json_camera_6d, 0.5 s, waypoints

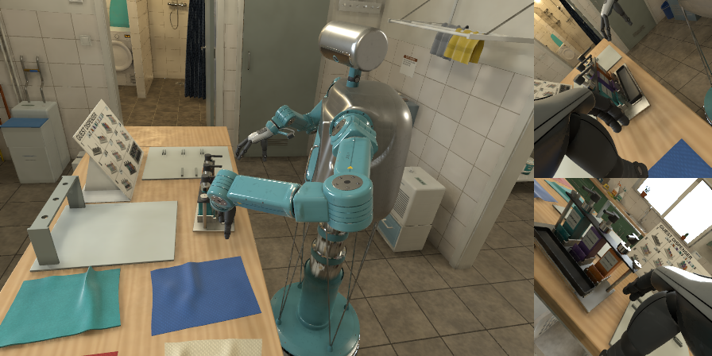R -62 -84 1378, -26 87 42, -90 -7 -43, 96, tips 15 -12 123, 21 106 124, 4 106 126. L -118 139 949, -8 86 50, 22 50 -83, 56, tips 15 -12 124, 24 -82 125, 6 -83 125. Base. Camera 740, 8 -87 -49
{"right": {"position": [-0.062, -0.084, 1.378], "rotation": [0.343, 0.495, -0.798, -0.901, -0.066, -0.428], "gripper": 0.096, "thumb": [0.015, -0.012, 0.123], "index": [0.021, 0.106, 0.124], "middle": [0.004, 0.106, 0.126]}, "left": {"position": [-0.118, 0.139, 0.949], "rotation": [0.972, -0.048, 0.230, 0.222, 0.504, -0.835], "gripper": 0.056, "thumb": [0.015, -0.012, 0.124], "index": [0.024, -0.082, 0.125], "middle": [0.006, -0.083, 0.125]}, "base": [0.000, 0.000, 0.000]}

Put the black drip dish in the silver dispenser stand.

{"right": {"position": [-0.066, -0.118, 1.425], "rotation": [0.343, 0.495, -0.798, -0.901, -0.065, -0.428], "gripper": 0.096, "thumb": [0.015, -0.012, 0.123], "index": [0.021, 0.106, 0.124], "middle": [0.004, 0.106, 0.125]}, "left": {"position": [-0.116, 0.145, 0.913], "rotation": [0.972, -0.050, 0.229, 0.223, 0.502, -0.836], "gripper": 0.088, "thumb": [0.015, 0.008, 0.124], "index": [0.024, -0.100, 0.126], "middle": [0.006, -0.101, 0.125]}, "base": [0.000, 0.000, 0.000]}
